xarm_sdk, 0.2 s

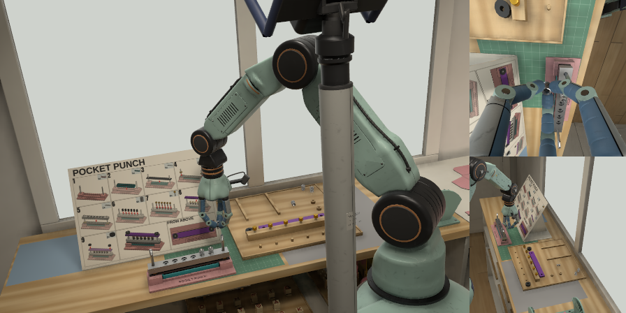R 448 240 124, 0 -1 -100, -78 63 -1, 9, tips 0 -14 146, 10 6 146, -10 6 146. Base. Camera -601 646 787, 84 -38 -38, -44 -90 -7
arm.set_servo_cartesian([448.2, 239.8, 123.8, -179.7, -0.3, -129.1])
arm.set_gripper_position(51)
arm.move_thumb(0.0, -13.9, 145.8)
arm.move_index(9.6, 5.7, 146.0)
arm.move_middle(-10.3, 5.7, 146.1)
base.move(0.0, 0.0, 0.0)

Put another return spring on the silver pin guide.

arm.set_servo_cartesian([436.0, 289.0, 125.8, -180.0, 0.0, -129.0])
arm.set_gripper_position(0)
arm.move_thumb(0.0, -7.2, 142.4)
arm.move_index(3.6, 0.9, 142.3)
arm.move_middle(-4.0, 0.9, 142.1)
base.move(0.1, -0.2, 0.0)
